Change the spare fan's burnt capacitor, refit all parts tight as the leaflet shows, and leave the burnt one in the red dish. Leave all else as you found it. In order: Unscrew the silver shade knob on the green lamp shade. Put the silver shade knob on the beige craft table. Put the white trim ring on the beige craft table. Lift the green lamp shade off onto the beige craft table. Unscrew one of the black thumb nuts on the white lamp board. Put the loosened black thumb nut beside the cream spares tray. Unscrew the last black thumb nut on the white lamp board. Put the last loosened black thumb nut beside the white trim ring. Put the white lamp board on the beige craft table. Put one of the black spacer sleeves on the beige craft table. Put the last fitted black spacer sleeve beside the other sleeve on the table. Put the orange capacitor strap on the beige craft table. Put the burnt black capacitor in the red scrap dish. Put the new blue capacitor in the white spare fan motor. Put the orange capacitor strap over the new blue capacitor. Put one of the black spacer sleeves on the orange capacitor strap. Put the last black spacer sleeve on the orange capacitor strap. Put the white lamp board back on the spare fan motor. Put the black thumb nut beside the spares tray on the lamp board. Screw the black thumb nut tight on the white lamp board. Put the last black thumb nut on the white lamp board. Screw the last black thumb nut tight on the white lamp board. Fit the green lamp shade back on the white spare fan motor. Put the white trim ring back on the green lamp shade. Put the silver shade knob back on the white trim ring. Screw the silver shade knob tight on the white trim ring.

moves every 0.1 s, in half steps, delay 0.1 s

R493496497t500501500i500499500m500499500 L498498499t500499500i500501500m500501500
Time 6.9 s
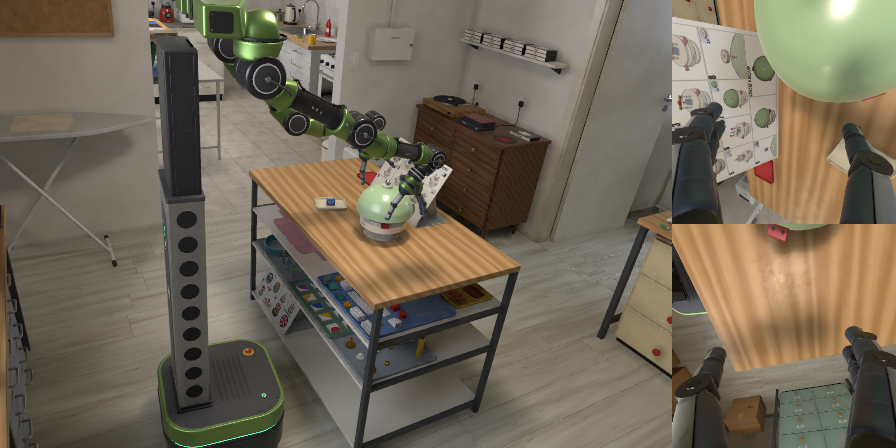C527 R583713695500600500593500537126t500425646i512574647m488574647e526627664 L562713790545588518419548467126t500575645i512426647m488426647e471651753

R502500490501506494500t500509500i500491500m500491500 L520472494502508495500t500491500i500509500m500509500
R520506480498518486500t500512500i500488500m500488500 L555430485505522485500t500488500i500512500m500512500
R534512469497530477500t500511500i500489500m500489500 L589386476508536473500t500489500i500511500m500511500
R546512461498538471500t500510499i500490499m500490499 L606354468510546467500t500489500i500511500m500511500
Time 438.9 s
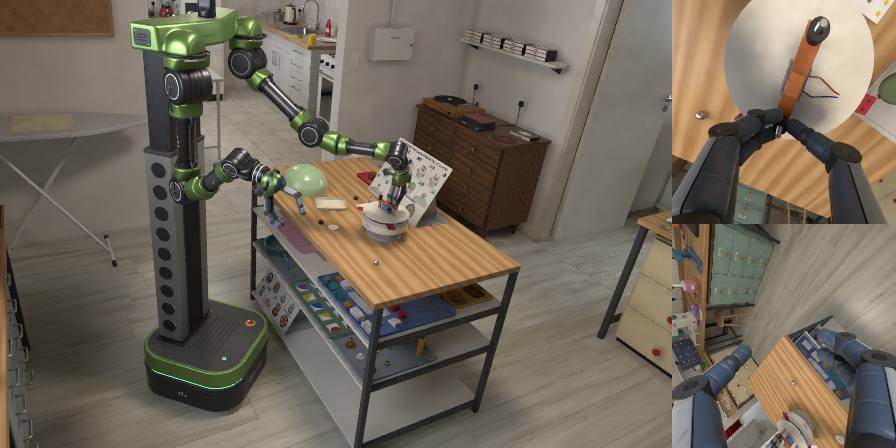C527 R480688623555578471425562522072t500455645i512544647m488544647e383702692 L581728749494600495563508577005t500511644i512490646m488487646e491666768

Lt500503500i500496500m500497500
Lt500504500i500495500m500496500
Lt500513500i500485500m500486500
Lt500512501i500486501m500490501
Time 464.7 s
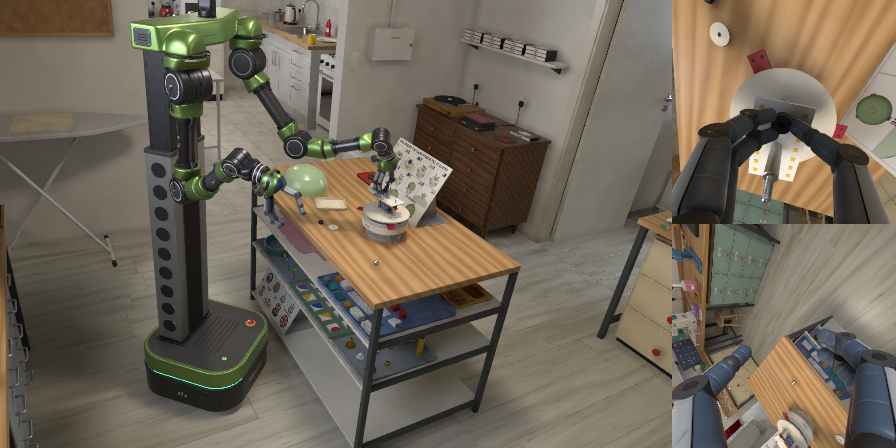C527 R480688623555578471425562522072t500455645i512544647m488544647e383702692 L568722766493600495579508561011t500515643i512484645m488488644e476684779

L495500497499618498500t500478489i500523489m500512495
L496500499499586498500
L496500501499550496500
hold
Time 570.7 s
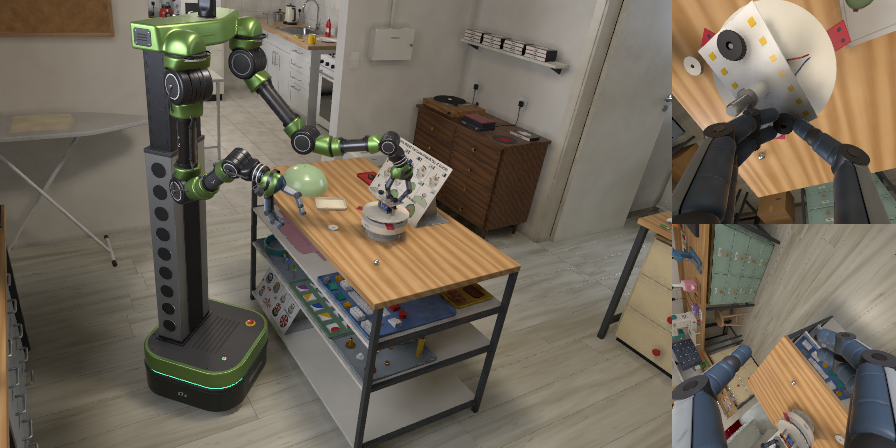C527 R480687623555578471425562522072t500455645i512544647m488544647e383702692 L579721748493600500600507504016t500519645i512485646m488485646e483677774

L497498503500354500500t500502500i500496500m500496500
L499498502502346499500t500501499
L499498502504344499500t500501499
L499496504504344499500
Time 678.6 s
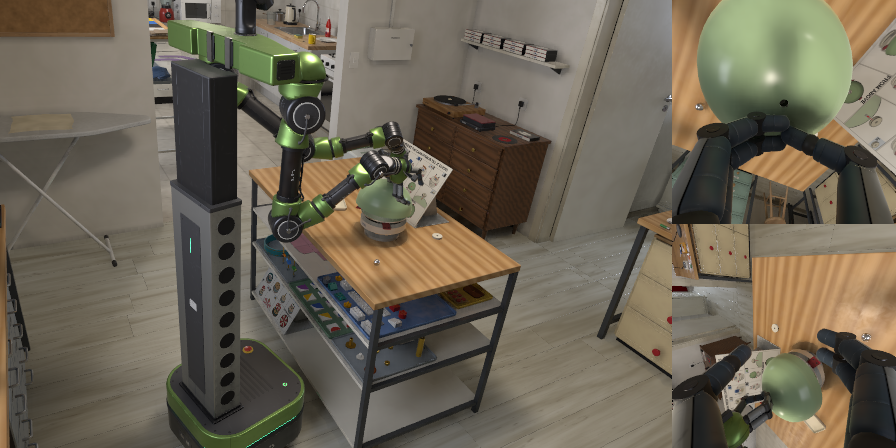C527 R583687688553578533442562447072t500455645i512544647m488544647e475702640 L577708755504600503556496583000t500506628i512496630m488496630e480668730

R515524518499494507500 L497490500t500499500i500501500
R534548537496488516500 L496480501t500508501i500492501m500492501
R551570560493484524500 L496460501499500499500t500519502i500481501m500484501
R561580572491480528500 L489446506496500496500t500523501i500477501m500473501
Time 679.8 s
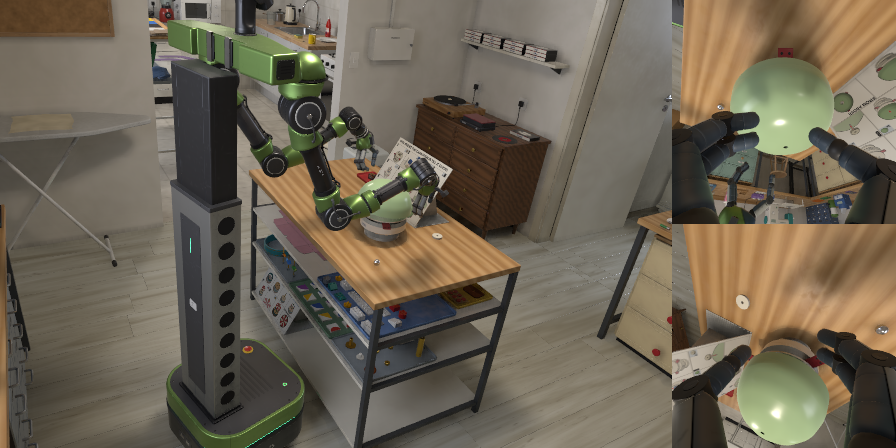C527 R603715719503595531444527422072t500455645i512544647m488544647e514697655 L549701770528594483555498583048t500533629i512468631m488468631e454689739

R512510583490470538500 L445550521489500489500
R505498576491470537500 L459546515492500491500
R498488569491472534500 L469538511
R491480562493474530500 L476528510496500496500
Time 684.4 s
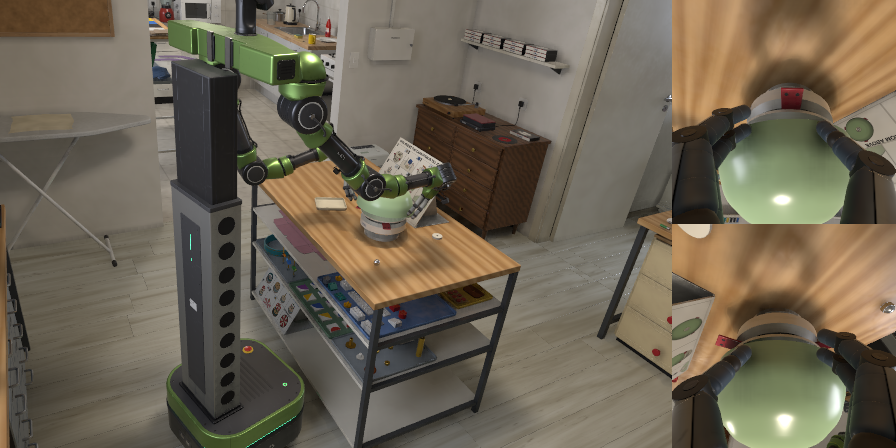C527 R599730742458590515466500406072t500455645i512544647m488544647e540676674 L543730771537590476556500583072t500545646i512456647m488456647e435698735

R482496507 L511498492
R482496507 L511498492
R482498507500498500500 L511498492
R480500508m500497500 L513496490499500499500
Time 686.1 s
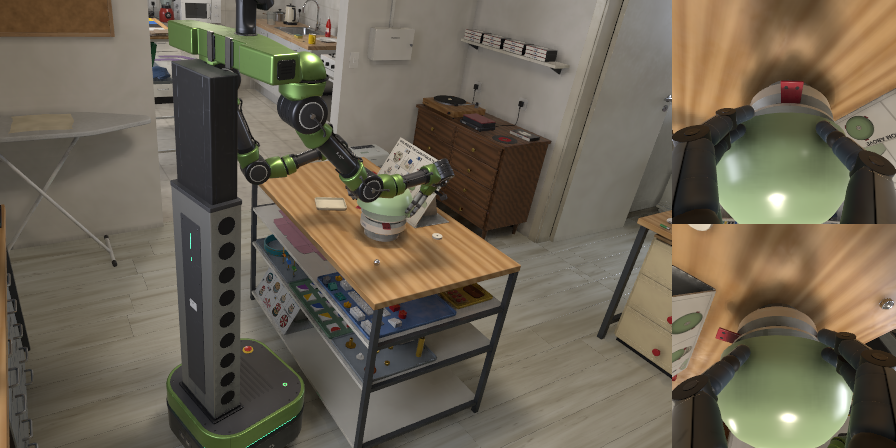C527 R597728742460590514466500406076t500453646i512544647m488549646e538678675 L545729770535591476555501583073t500545646i512459647m488450646e437697736

Rm500481499 Lt500498500i500499500m500505500
Rt500504500m500481499 Lt500496500i500501500m500506500
R483502508m500480499 L510496490t500495500i500502500
R483504508t500505500m500479499 L510498490
R484506507 L510502490t500496500
R484508507t500506500m500478498 L510504490t500497500i500499500
R483510508m500477498 L510504490t500498500m500505500
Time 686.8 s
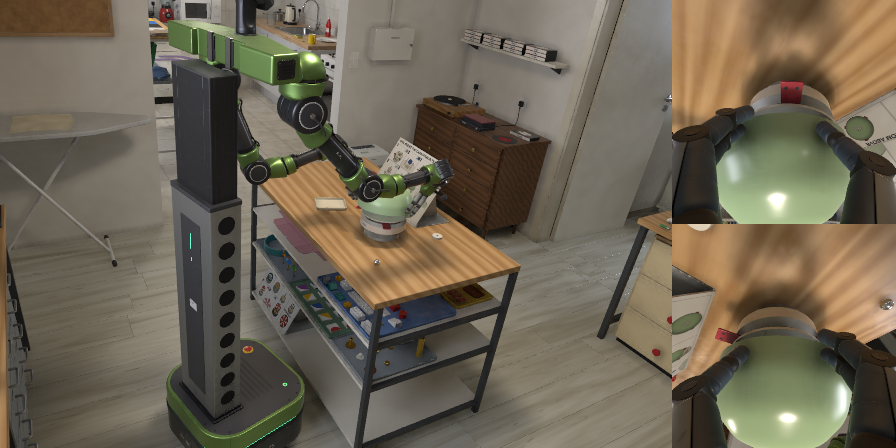C527 R597728742460590514467500406076t500452645i512544647m488548646e538678675 L545729770535591476555501583073t500545645i512460647m488450646e437697736

R483510508t500507500 L510504490
R483510508m500477498 L510502490t500498500i500498500m500504500
R483510508t500507500m500476498 L510502490i500499500
R483510508t500508500 L510504490
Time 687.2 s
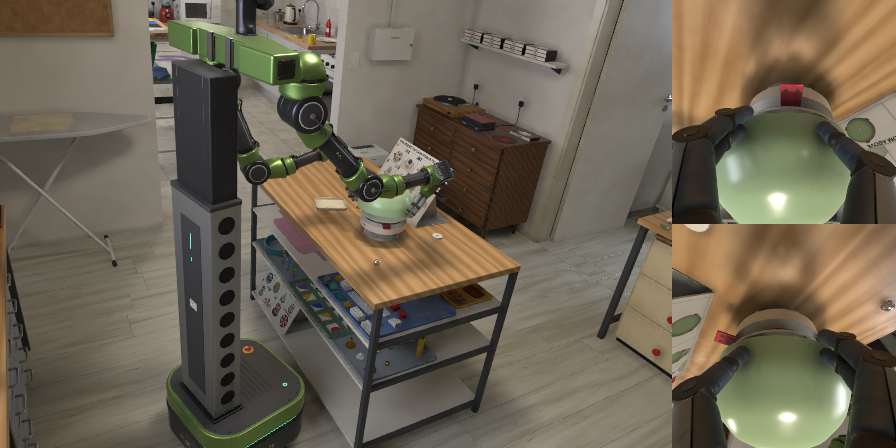C527 R597729742460590514466499406076t500453645i512544647m488547646e538677675 L545731770535591476555500583074t500546645i512459647m488450646e437697736

R484510507m500475498 L510504490t500497500i500501500m500505501
R484508507 Lt500495500i500502500m500506501
Rt500509501 Lt500494500
Rm500475497 Lm500507500
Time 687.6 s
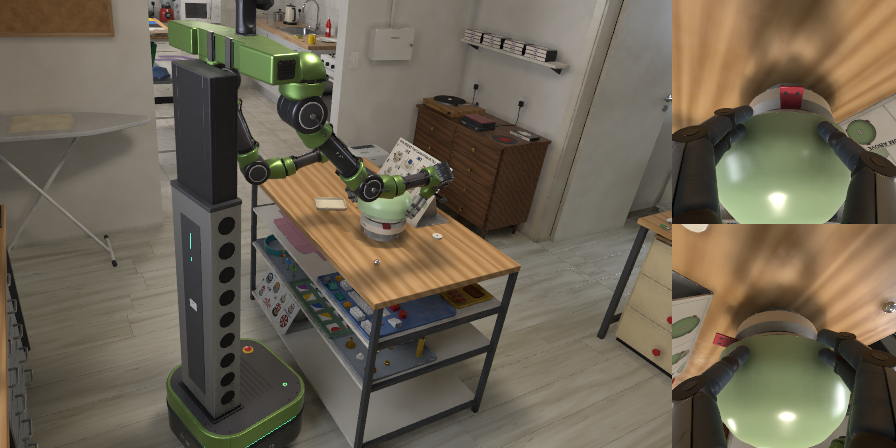C527 R597731742459590514467499406075t500453645i512544647m488546647e539677675 L545732770535591476555501583075t500546645i512459647m488450646e437697736

R483502508
Rt500509500
L510494490t500495500m500506500
L510496490t500496500i500499500
R482508507t500508499 L510502490m500505501
R482516507 L510508490t500497500
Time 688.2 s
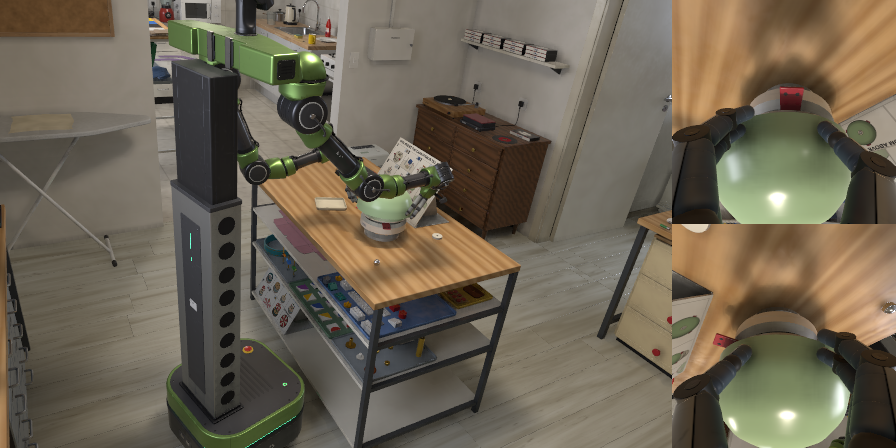C527 R597731742460590514467499406072t500455646i512544647m488544646e539677675 L545732770535591476555501583074t500546645i512460647m488450646e437697736

R482522507t500507499 L510512490i500499500
R482522507 L510514490
R483520508 L510512490t500495500i500501500m500506500
R483516508t500506500 L510508490t500494500m500507500
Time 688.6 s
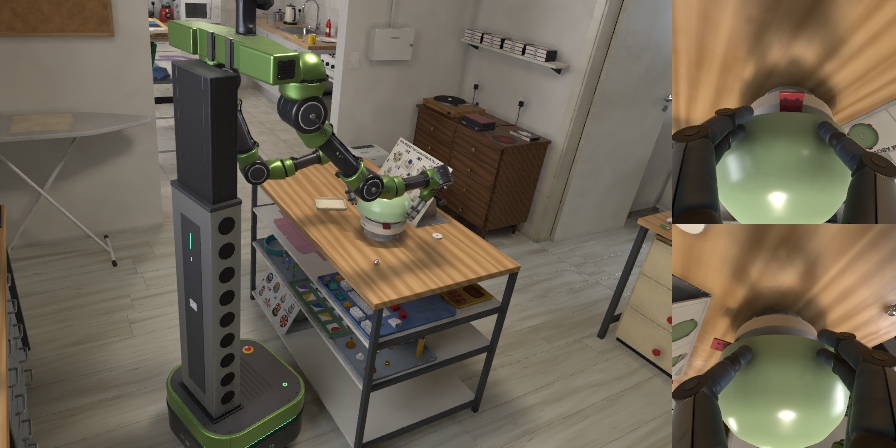C527 R597734742460590514467499406071t500456645i512544647m488544646e539677675 L545735770535591476555501583075t500547645i512459647m488450646e436697735

R483512508m500477498 L510504490t500493500i500502500
hold
R487510504t500505500 L503504492t500494500
R494510500m500478498 L497502494t500495501i500499500m500506501
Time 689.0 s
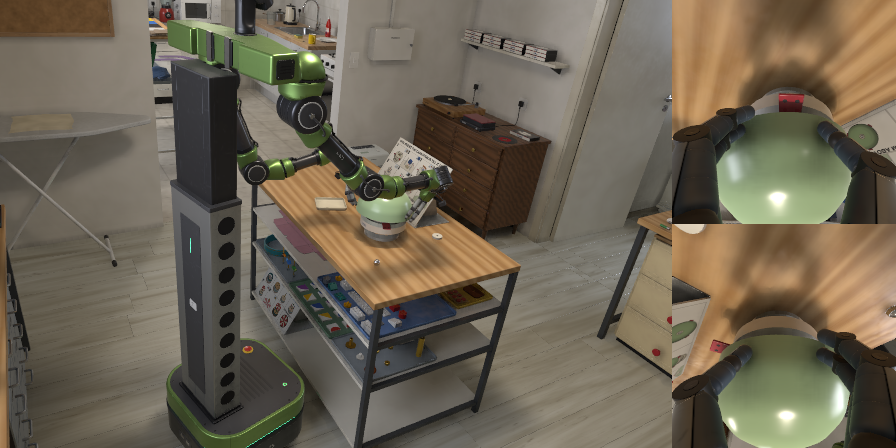C527 R597735742460590514467500406071t500456645i512544647m488544647e539677675 L545736770536590476555500584074t500546645i512460647m488450646e436697735

R504508496 L490502499t500496501i500498500
R511504492 L480498503t500497500m500504500
R516490490t500503500m500485498 L467478513499502501500t500496500m500503500
R517476489t500501500m500493498 L453452524500500503500t500499500i500496500m500502500
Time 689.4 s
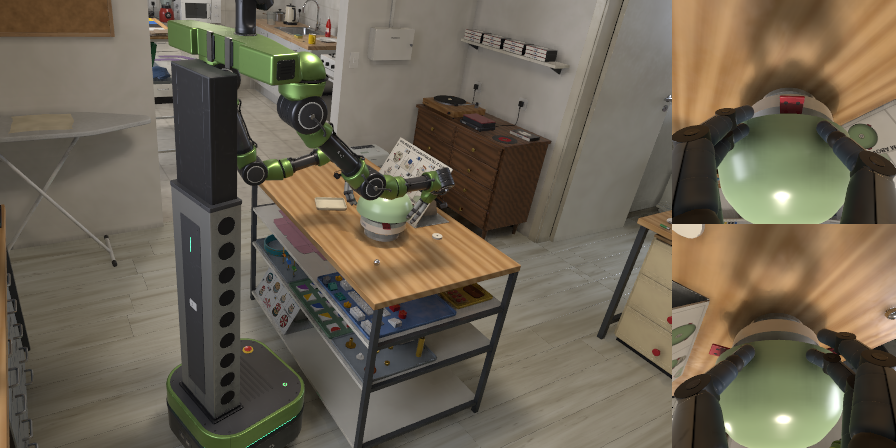C527 R599736742458590514467499406059t500459645i512544647m488528646e540676675 L543736771536590476555500583071t500545645i512459647m488454647e435698735

R518462487t500497500m500511501 L429432553504496507500t500501500
R517460486500502497500t500495500m500518502 L409426579507492513500
R517474480501506493500m500518502 L395428601508488517500i500499500
R517488472503512486500 L389430613508486520500
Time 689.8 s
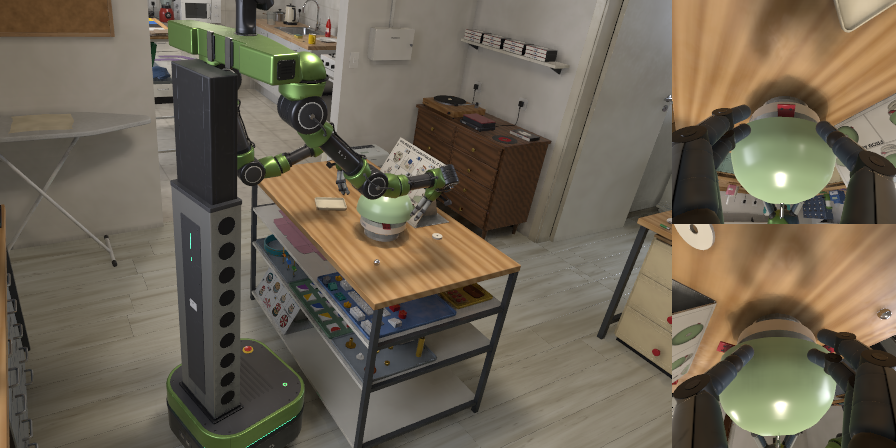C527 R602731740459590515466500406066t500457645i512544647m488536647e542674674 L533726779533592479553500585072t500545645i512456647m488455647e432699736

R517498460504516479500 L386430618508486523500
R516498451506520472500 L384430618508486523500
R510492442507524468500 L384428618510486524500
R505484434507526465500 L382426620511484523500
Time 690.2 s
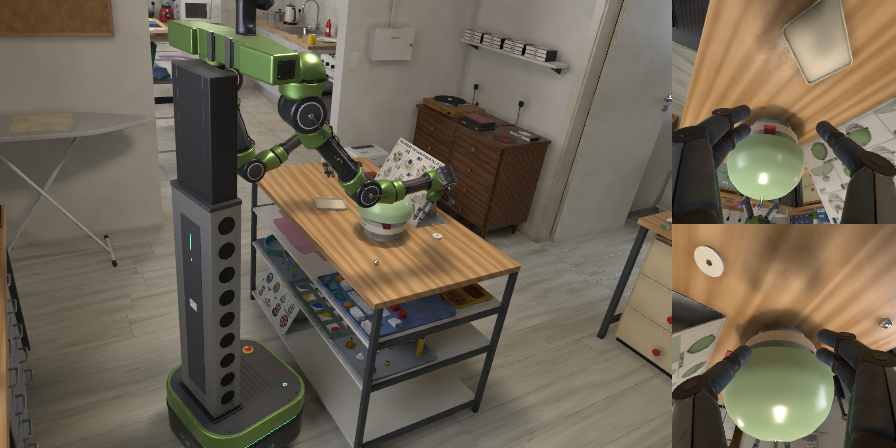C527 R605730734471594520458506409071t500455645i512544647m488544647e537680670 L516715798524596485547502588072t500545645i512456647m488455647e431698741

R497474426509528463500 L382428620511484523500
R492462421510528462500 L384428621511484523500
R479448416510530462500 L386430621511484523500
R471436411511530460500 L389432616510486521500
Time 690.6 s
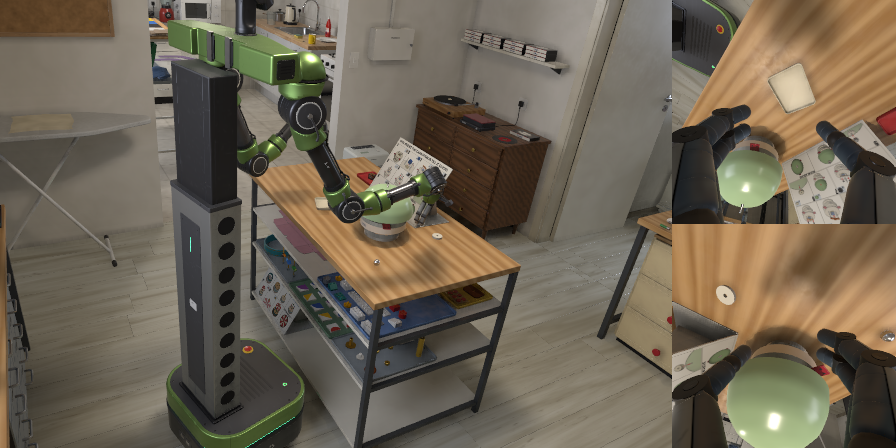C527 R606727723494596527448520417071t500455645i512544647m488544647e524691660 L497704817514599493539501592072t500545645i512456647m488455647e433696750

R462424408511530460500 L403442599508488520500
R452416406511530460500 L422452577507490516500
R444406406511528460500 L442462558506492511500
R437398408513528462500 L453470546504492510500
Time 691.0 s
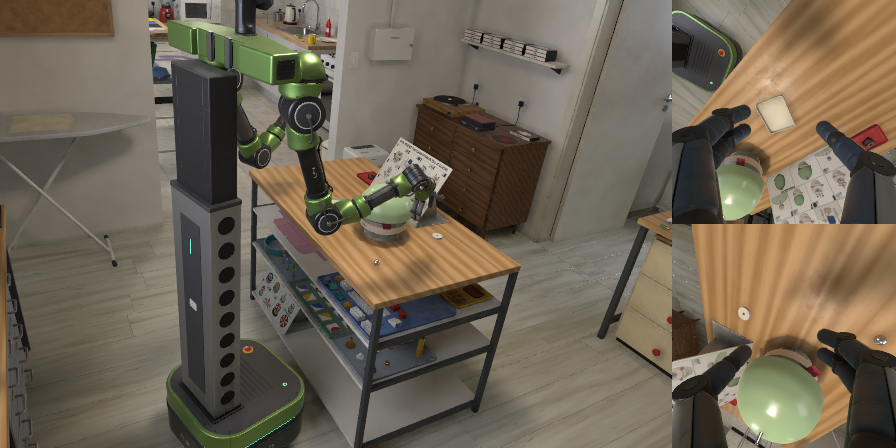C527 R601715709520593532441537428072t500455645i512544647m488544647e506700651 L483696833505600497533501595072t500545645i512456647m488455647e434691760

R434394411511526463500 L465478535504494507500
R432392418511524466500 L474484525503496506500
R434396425511522469500 L483488517
R437404433510518473500 L489492511
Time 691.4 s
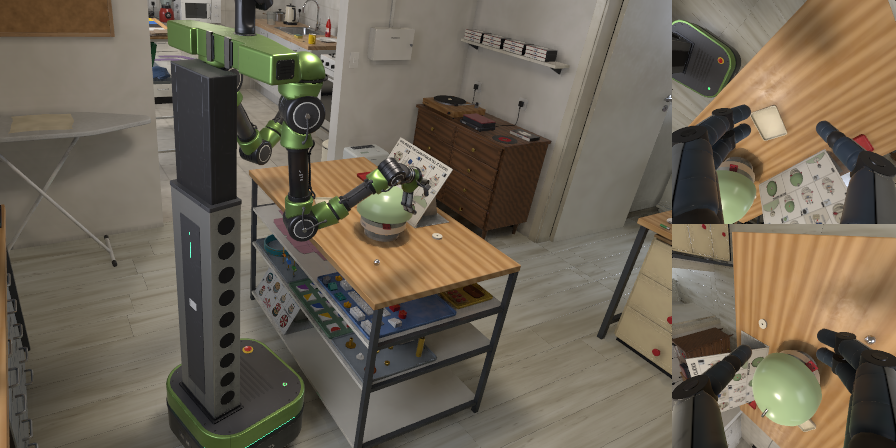C527 R591698695542584533441553440072t500455645i512544647m488544647e487703644 L478692839501600499530500596072t500545645i512456647m488455647e434689764

R454432453507512482500 L493494504501500501500
L496496501
hold
R499496496
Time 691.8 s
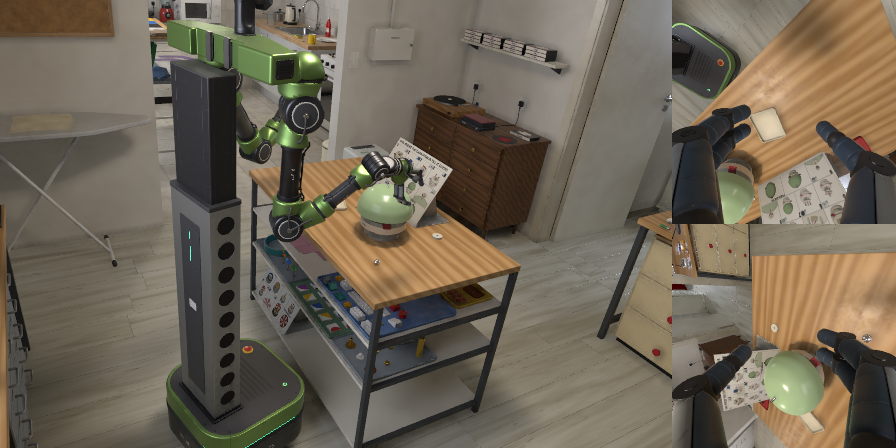C527 R584688688553578533443562446072t500455645i512544647m488544647e476703640 L476692840500600500529500596072t500545645i512456647m488455647e434689765

hold
hold
hold
hold
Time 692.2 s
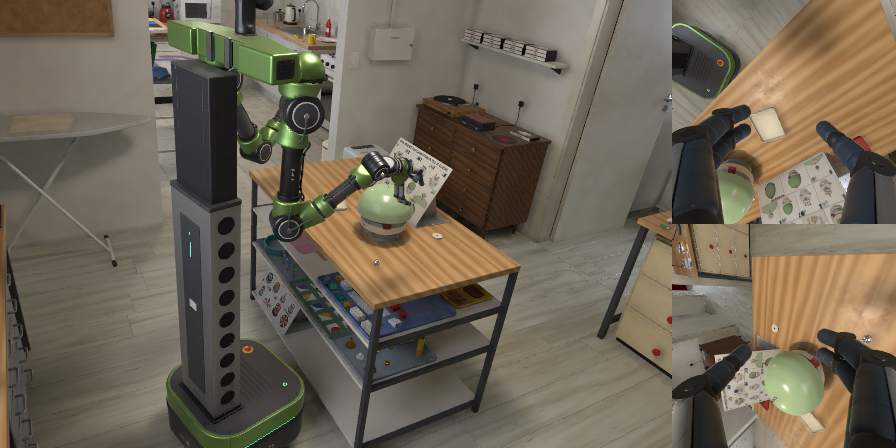C527 R584688688553578533443562446072t500455645i512544647m488544647e476702640 L477692840500600500529500596072t500545645i512456647m488455647e434689765

L499498496
hold
R500500497
hold
hold
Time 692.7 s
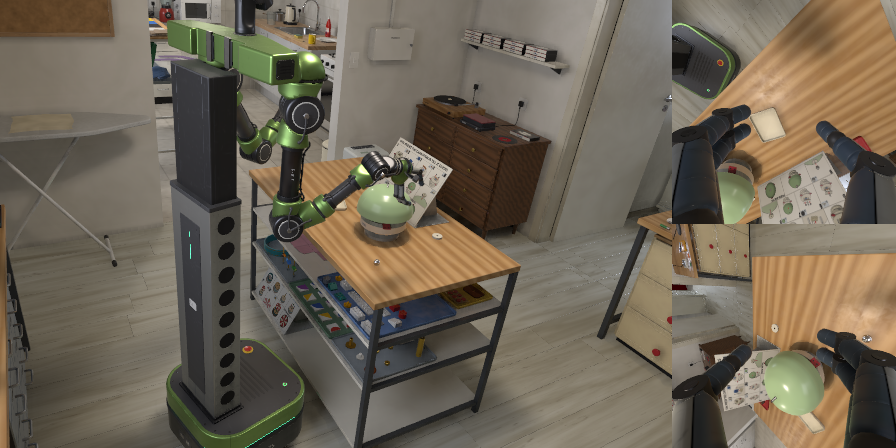C527 R584688688553578533443561446072t500455645i512544647m488544647e476702640 L477692840500600500529500596072t500545645i512456647m488455647e434689765

hold
B500499499
B500495491
B498487477
B497477461
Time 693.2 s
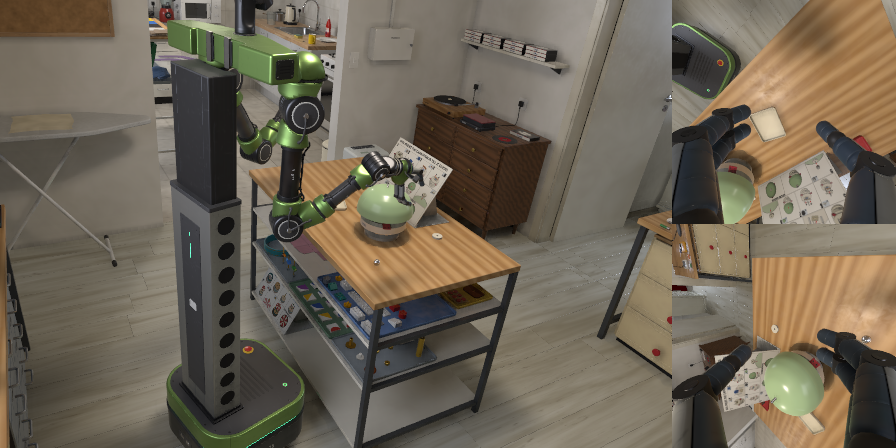C527 R585688686553578533442561446072t500455645i512544647m488544647e476702639 L478692839500600500530500595072t500545645i512456647m488455647e436689765

B496468447
B495462437
B493459431
B493459430
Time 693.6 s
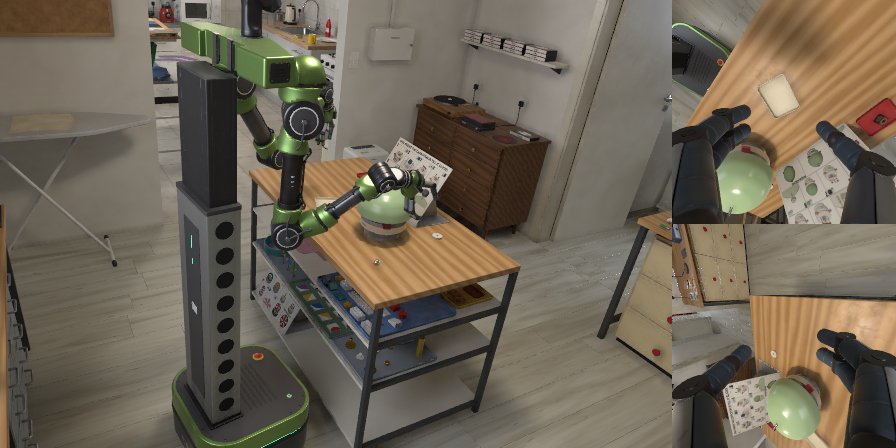C527 R593688653557578525435561455072t500455645i512544647m488544647e478702623 L510692820500600500544500590072t500545645i512456647m488455647e456689752

B494461433
L492500502 B495466440
B496472451
B497481466
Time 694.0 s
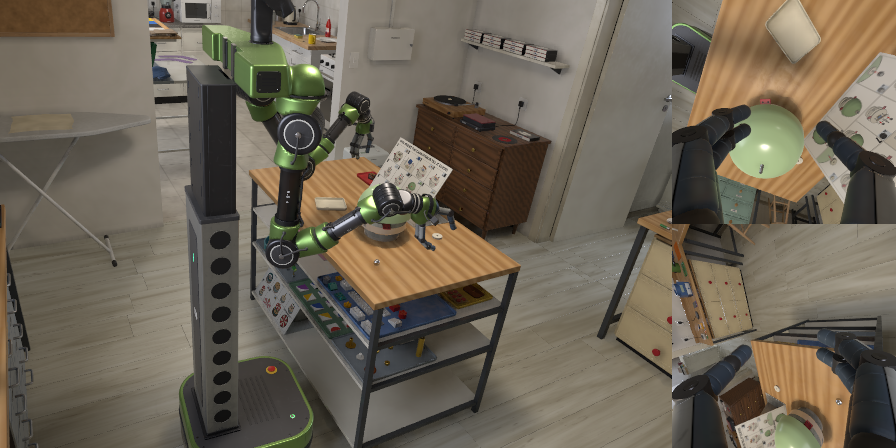C527 R595688607561578513427562469072t500455645i512544647m488544647e477702600 L546691786500600500561500580072t500545645i512456647m488455647e481689732

B499490483
B501494490
R494496509498502499500 B503489482
B504480466
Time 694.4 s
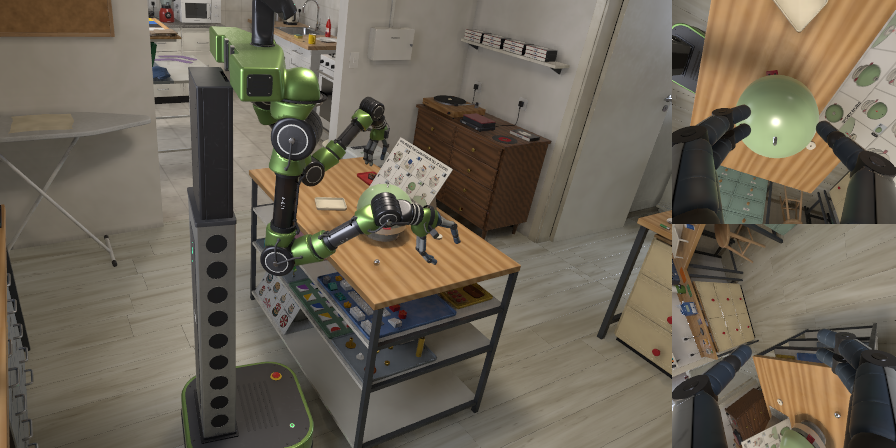C527 R594688591562578509426562474072t500455645i512544647m488544647e475702592 L558691773500600500566500575072t500545645i512456647m488455647e489689723

B505471451
B507464440
B508459432
B508457429
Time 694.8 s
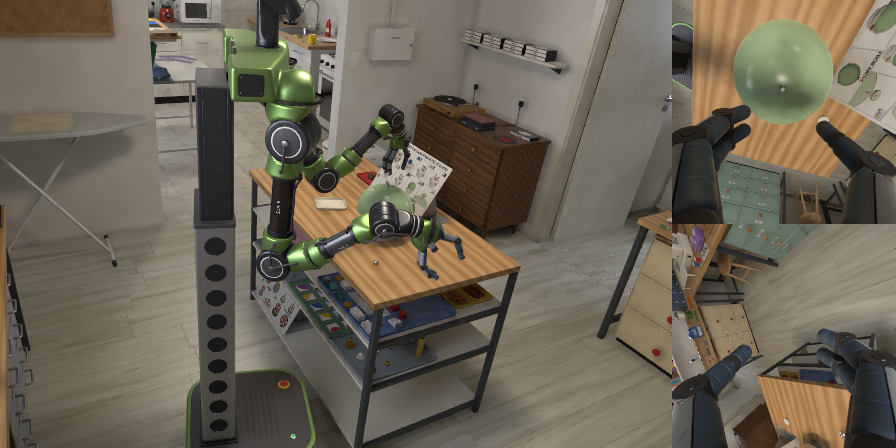C527 R592688563562578500423561485072t500455645i512544647m488544647e475702579 L580692748500600499575500566072t500545645i512456647m488455647e505689707

B507459432
R493494507 B506464439
B505471449
B504479462
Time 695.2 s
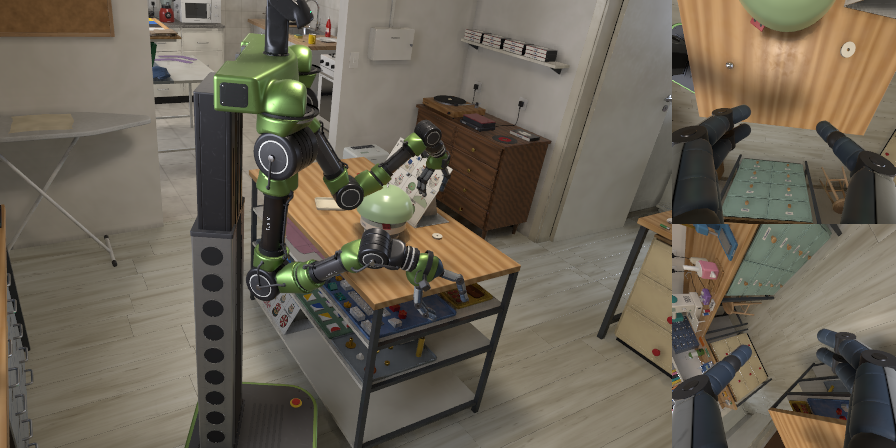C527 R582688518561578488421561500072t500455645i512544647m488544647e470702559 L608691702500600500587500549072t500545645i512456647m488455647e525689678

B502488479
B503494489
B509491483
B519481467
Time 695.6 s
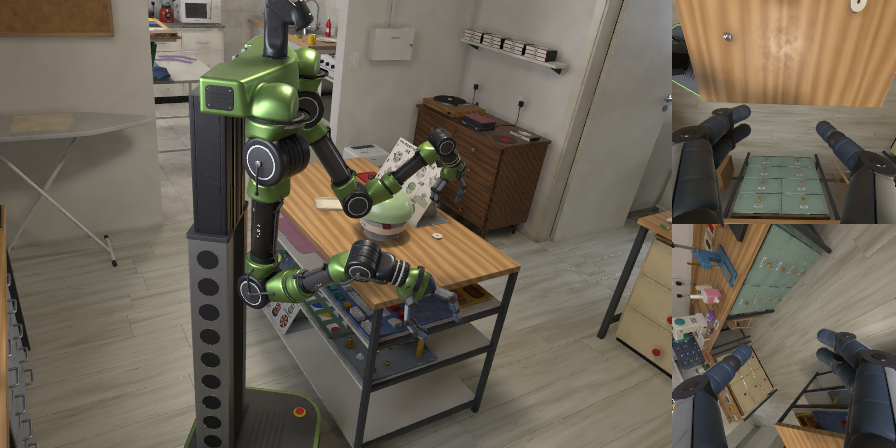C527 R576688502560578483421562507072t500455645i512544647m488544647e467702552 L615691684500600500591500542072t500545645i512456647m488455647e532689666

B527471451
B532464440
B534461435
B533463437
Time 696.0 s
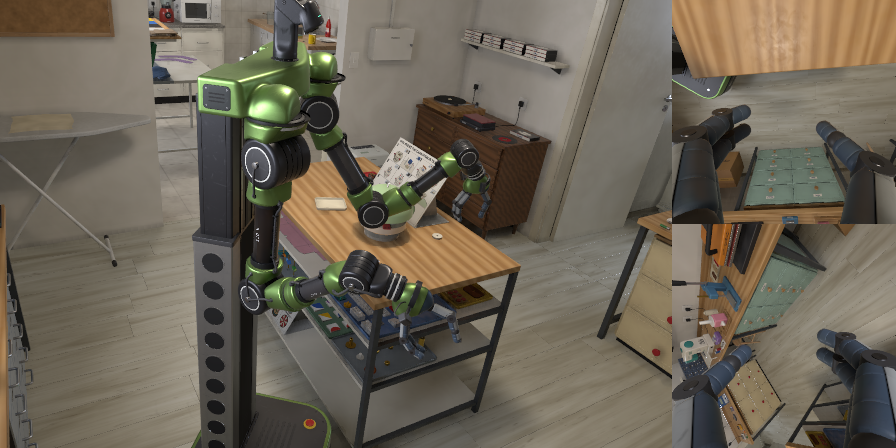C527 R570687478557578475423562517072t500455645i512544647m488544647e470702539 L633692652500600499595500530072t500545645i512456647m488455647e548689644

B528469446
B520477460
B511488477
hold
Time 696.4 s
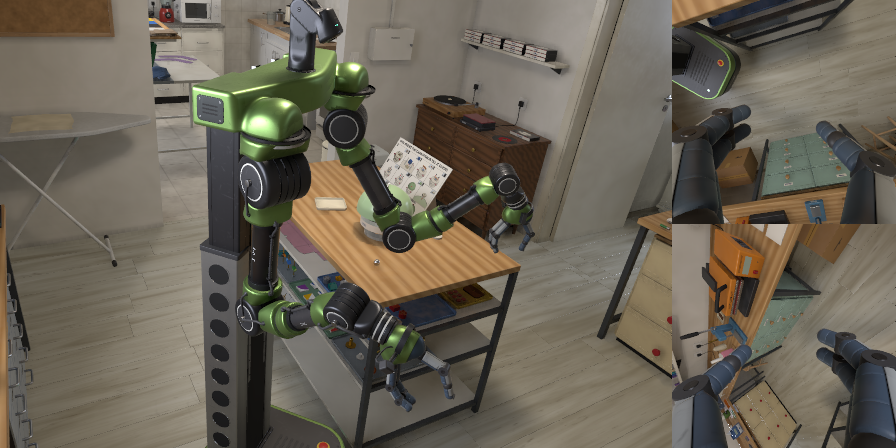C527 R559689444552578467427561529072t500455645i512544647m488544647e469702524 L650692607500600501599500515072t500545645i512456647m488455647e564689614

hold
hold
hold
hold
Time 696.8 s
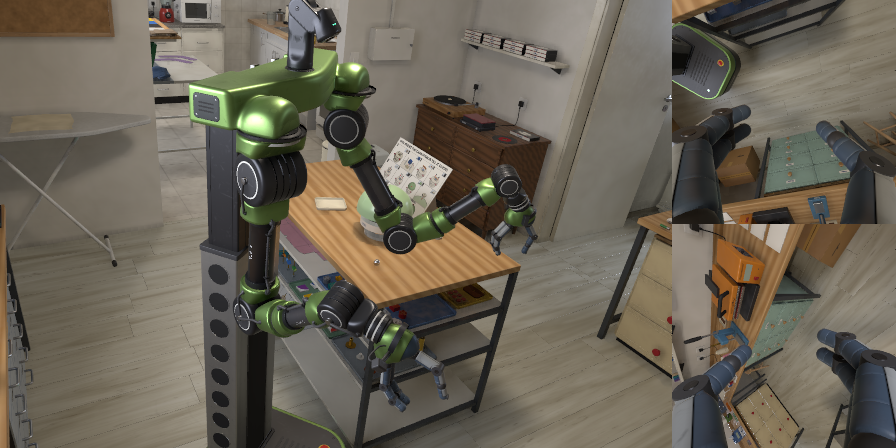C527 R557687444552578465427562530072t500455645i512544647m488544647e469702523 L650692606500600500599500513072t500545645i512456647m488455647e565689612

hold
hold
hold
hold
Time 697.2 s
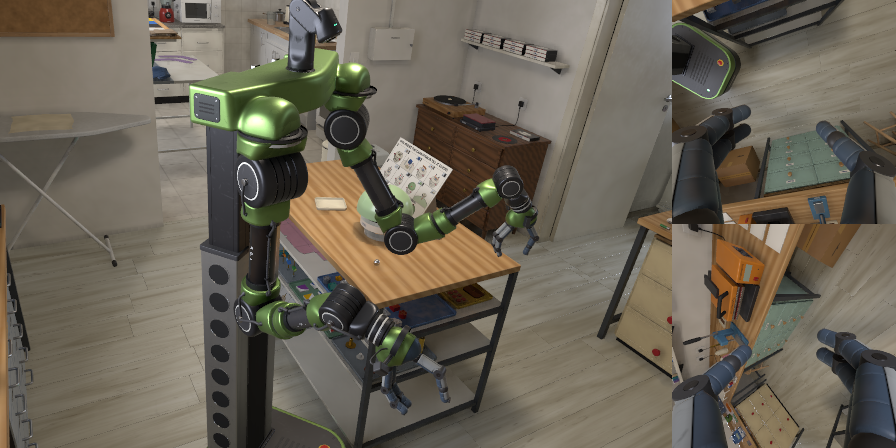C527 R558688443552578466427561530072t500455645i512544647m488544647e469702522 L650692604500600500599500513072t500545645i512456647m488455647e565689612

hold
hold
hold
hold
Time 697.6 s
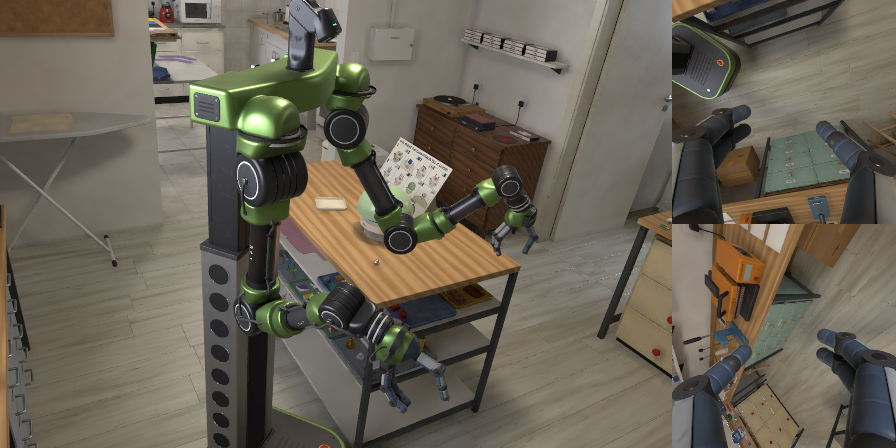C527 R558688444552578466427562530072t500455645i512544647m488544647e469702522 L650692605500600500599500513072t500545645i512456647m488455647e565689612

E502499
E516494
E543483
E577469
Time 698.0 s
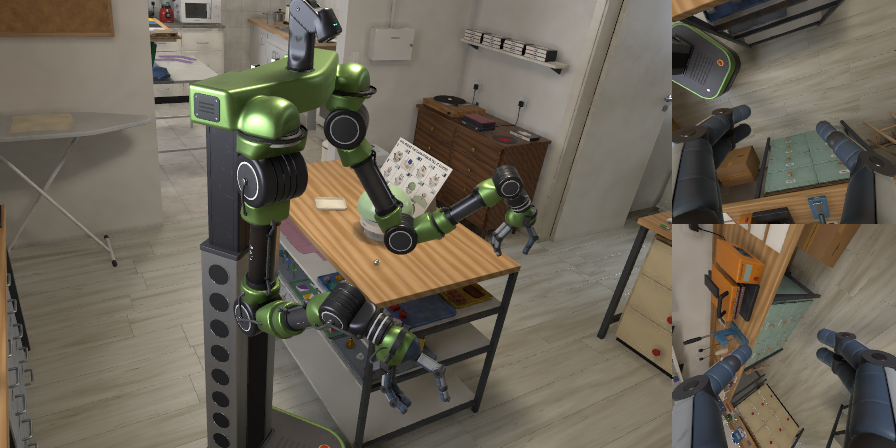C527 R558688443552578466427561530072t500455645i512544647m488544647e469702522 L650692605500600500599500513072t500545645i512456647m488455647e565689612

E608456
E631447
E643442
E642443
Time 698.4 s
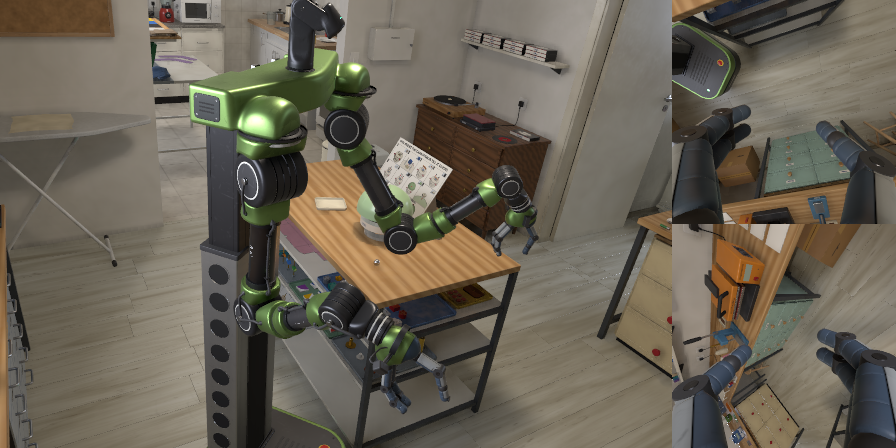C527 R558688443552578466427561530072t500455645i512544647m488544647e469702522 L650692605500600500599500513072t500545645i512456647m488455647e565689612

E627449
E601459
E566473
hold
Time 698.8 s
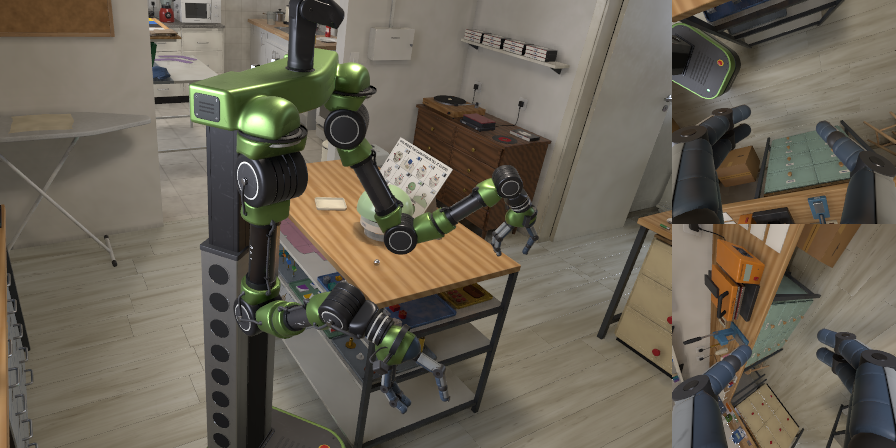C527 R558688443552578466427562530072t500455645i512544647m488544647e469702522 L650692605500600500599500513072t500545645i512456647m488455647e565689612

hold
hold
hold
hold
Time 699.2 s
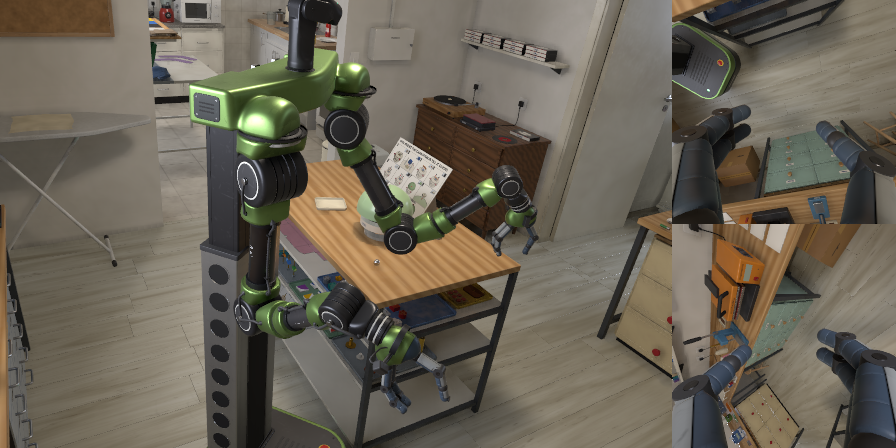C527 R558688443552578466427561530072t500455645i512544647m488544647e469702522 L650692605500600500599500513072t500545645i512456647m488455647e565689612

hold
L491500554500490500500t500498500i500502500m500502500
L484502610500480500500t500490500i500510500m500510500
L477502655500472500500t500489500i500512500m500512500
L474502671500468500500t500495500i500504500m500504500
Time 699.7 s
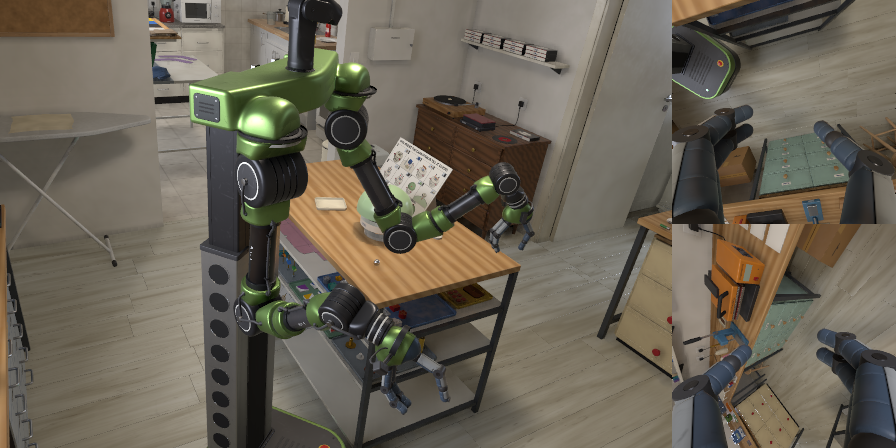C527 R558688443552578466427561530072t500455645i512544647m488544647e469702522 L649692614500600500598500519062t500540645i512461647m488460647e564689614

L472500675500462500500t500484497i500512498m500512498
L472502675500458500500t500496500i500503500m500503500
L472502675500458500500t500485497i500512498m500513498
L474504674501460501500t500505502i500498501m500498501
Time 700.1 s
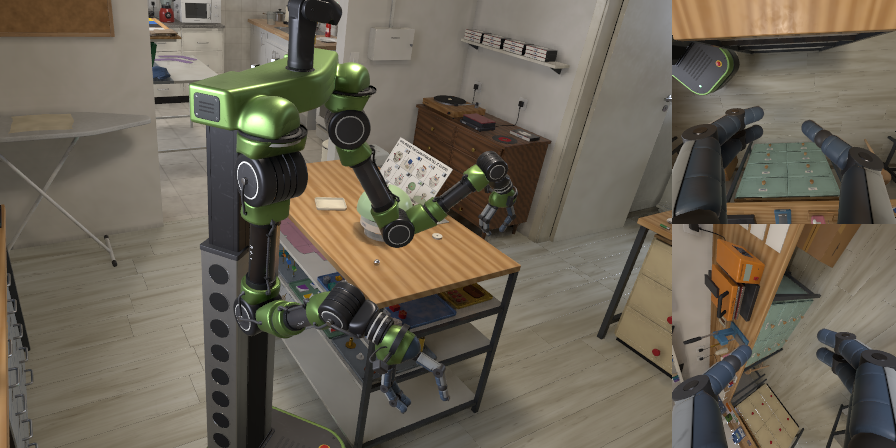C527 R558688444552578466427562530072t500455645i512544647m488544647e469702522 L646692642500600499592500539042t500529644i512470646m488469646e562690624

L475504675503464500500
L477504674503466500500t500508502
L475504675501468499500
L477504674500468500500
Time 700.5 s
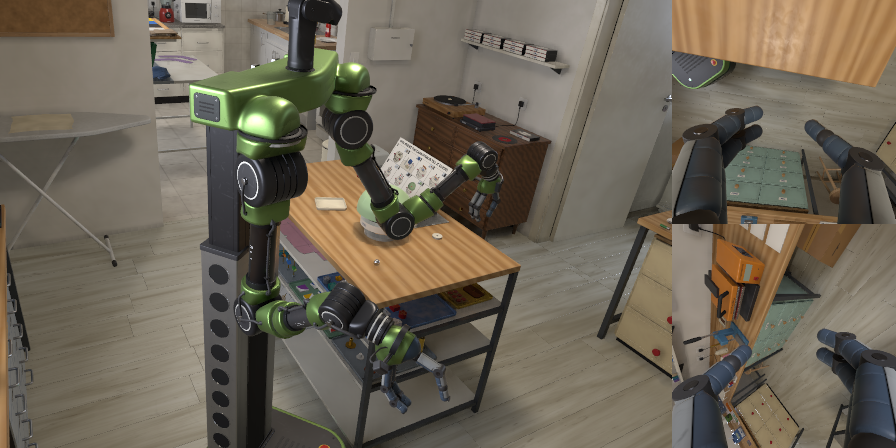C527 R558688444552578466427562530072t500455645i512544647m488544647e469702522 L643693669500600499583501556046t500532646i512469647m488468647e562689635

L475502675501468499500
L475504675503468500500
L475502675503472500500
L475502675503478500500
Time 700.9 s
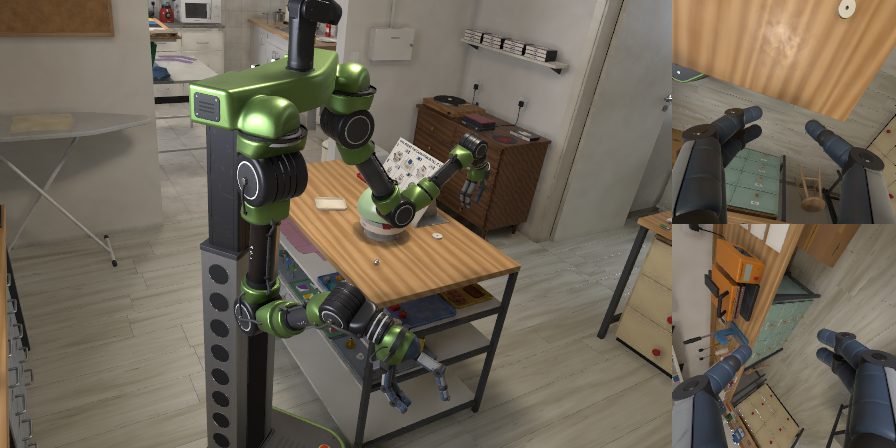C527 R558688444552578466427562530072t500455645i512544647m488544647e469702522 L639694697500600499572501570047t500533646i512468647m488468647e564685646

L475504672501478499500
L475504672501474499500
L475504672501470499500
L475502670503470500500
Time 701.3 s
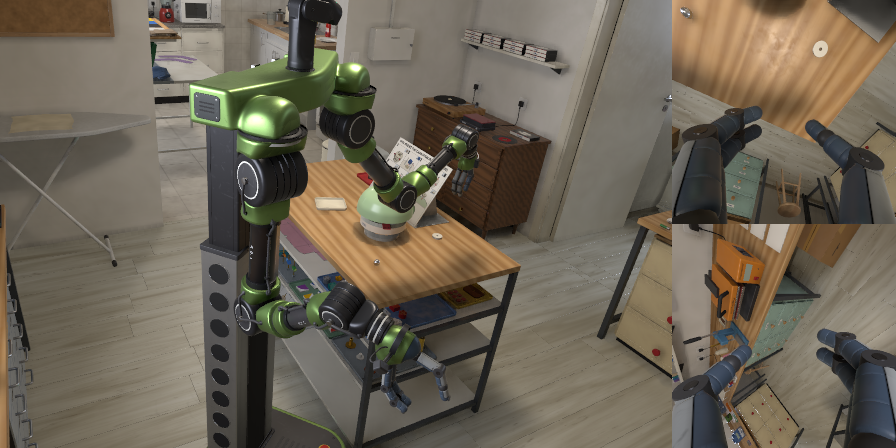C527 R558688444552578466427562530072t500455645i512544647m488544647e469702522 L636695725500600499562501579047t500533646i512468647m488468647e565678659

L477500644503474500500
L481498616503478500500
L485498587503484500500
L489498568501486499500
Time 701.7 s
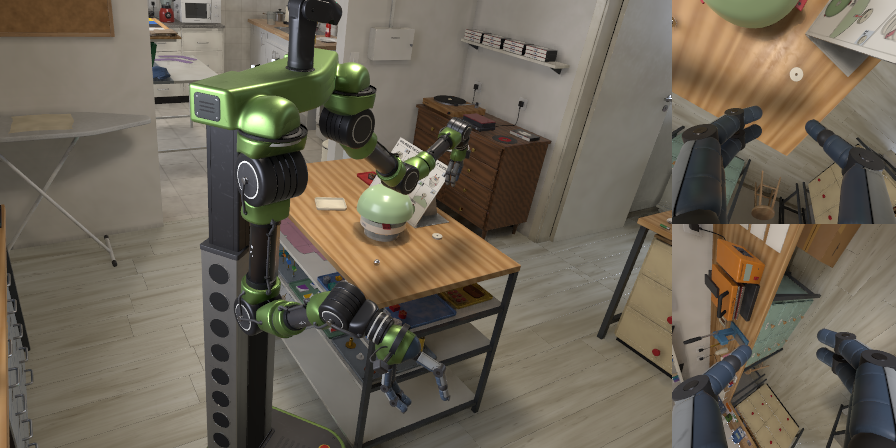C527 R558688444552578466427562530072t500455645i512544647m488544647e469702522 L633696747500600499550501587047t500533646i512468647m488468647e567667672

L492498550501490499500
L493498537501492499500
L494498524
L495498514
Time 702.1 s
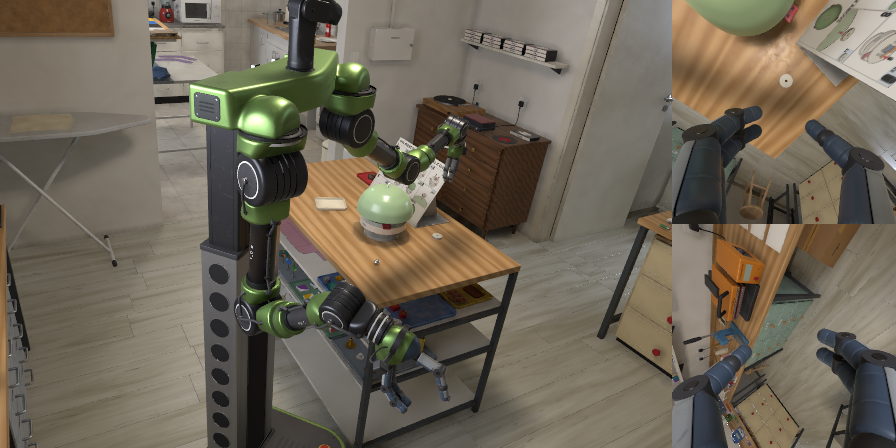C527 R558688444552578466427562530072t500455645i512544647m488544647e469702522 L633696756500600499545501589047t500533646i512468647m488468647e568661677

L496498507
hold
hold
L497496500
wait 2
